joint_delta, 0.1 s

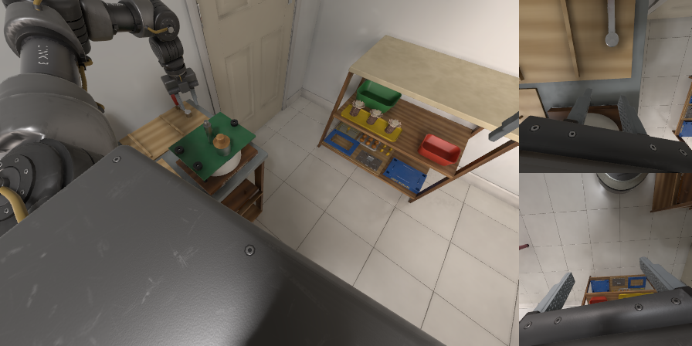R joints 130 25 -129 84 -75 38 142, 577 -290 356, 0 0 -100, 0 100 0, 110. L joints 110 63 -130 76 -71 15 -14, 484 606 136, -1 -1 -100, 90 -44 0, 44. Torso joints 736. Base. Head 32 59. Camera 108 36 635, 43 27 -86, 53 -85 0

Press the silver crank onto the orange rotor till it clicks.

R502498498496498504496500 L409451517309525557482500 T497 B500500500 E500500
